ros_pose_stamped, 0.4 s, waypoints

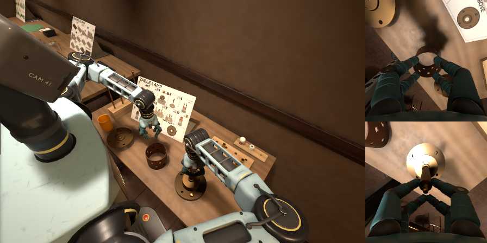R 382 -43 186, 0 0 -100, 77 -64 0, 16, tips 18 -16 130, 19 15 131, -19 6 128, -19 -5 128. L 336 241 191, 0 0 -100, 96 -30 0, 27, tips 19 22 131, 19 -21 131, -19 -21 131, -19 21 131. Base. Camera 132 -285 857, 42 55 -72, 81 -59 2
right_pose: {position: {x: 0.3821, y: -0.0434, z: 0.1858}, orientation: {x: 0.906, y: 0.423, z: 0.001, w: 0.000}}
right_gripper: {position: 0.0156}
right_thumb: {thumb_x: 0.0180, thumb_y: -0.0164, thumb_z: 0.1304}
right_index: {index_x: 0.0186, index_y: 0.0154, index_z: 0.1306}
right_middle: {middle_x: -0.0186, middle_y: 0.0064, middle_z: 0.1277}
right_ring: {ring_x: -0.0186, ring_y: -0.0050, ring_z: 0.1276}
left_pose: {position: {x: 0.3359, y: 0.2408, z: 0.1905}, orientation: {x: 0.805, y: 0.593, z: -0.001, w: 0.001}}
left_gripper: {position: 0.0267}
left_thumb: {thumb_x: 0.0186, thumb_y: 0.0216, thumb_z: 0.1310}
left_index: {index_x: 0.0186, index_y: -0.0213, index_z: 0.1311}
left_middle: {middle_x: -0.0186, middle_y: -0.0211, middle_z: 0.1310}
left_ring: {ring_x: -0.0186, ring_y: 0.0210, ring_z: 0.1309}
base: {forward: 0.0000, left: 0.0000, turn_left: 0.000}

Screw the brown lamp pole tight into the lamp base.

right_pose: {position: {x: 0.3768, y: -0.0257, z: 0.1864}, orientation: {x: 0.995, y: -0.104, z: 0.004, w: -0.001}}
right_gripper: {position: 0.0008}
right_thumb: {thumb_x: 0.0182, thumb_y: -0.0034, thumb_z: 0.1250}
right_index: {index_x: 0.0186, index_y: -0.0042, index_z: 0.1219}
right_middle: {middle_x: -0.0186, middle_y: -0.0038, middle_z: 0.1224}
right_ring: {ring_x: -0.0186, ring_y: 0.0050, ring_z: 0.1226}
left_pose: {position: {x: 0.3361, y: 0.2409, z: 0.1904}, orientation: {x: 0.805, y: 0.593, z: 0.000, w: 0.001}}
left_gripper: {position: 0.0269}
left_index: {index_x: 0.0186, index_y: -0.0216, index_z: 0.1312}
left_middle: {middle_x: -0.0186, middle_y: -0.0212, middle_z: 0.1309}
left_ring: {ring_x: -0.0186, ring_y: 0.0212, ring_z: 0.1308}
base: {forward: 0.0001, left: 0.0000, turn_left: 0.000}
